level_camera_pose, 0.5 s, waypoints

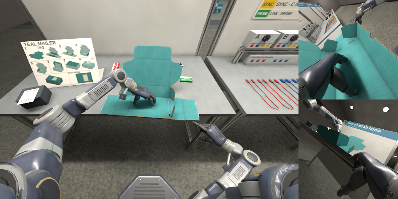R 277 595 283, -51 64 57, -43 -76 48, 72, tips 15 -12 123, 15 105 123, 6 43 74, -10 40 66, -22 39 60. L -31 525 422, 2 100 1, -100 3 -3, 96, tips 15 9 122, 21 -104 125, 4 -106 125, -12 -107 121, -28 -104 102. Base. Head 0 49. Camera 1400, 0 75 66, 100 0 0
R569649321449564557457424548072t500500500i500500500m500500500r500500500l500500500 L492631355502600501400503497096t500500500i500500500m500500500r500500500l500500500 B500500500 E500500

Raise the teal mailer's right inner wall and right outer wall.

R567632328447570548447429547072m500501501 L492633355500600500400500497096t501499500i500499500m501502501
